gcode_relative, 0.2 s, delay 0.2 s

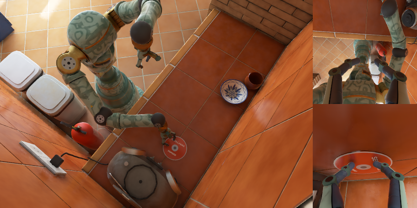R 582 -134 11, 54 -12 -83, 20 98 -1, 29, tips 0 -22 96, 0 18 96. L 357 -15 385, 0 0 -100, 0 -100 0, 22, tips 0 20 96, 0 -12 94. Camera 648 -319 1093, -21 26 -94, 80 60 -1

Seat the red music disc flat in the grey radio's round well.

T1 G91 G1 X-27.3 Y17.7 Z0.3 A-0.1 B-0.3 C2.5 S33.1
T1 M100 (index) 0.0 1.2 0.2
T2 G91 G1 X0.0 Y0.0 Z0.0 A0.0 B0.0 C0.0 S37.1
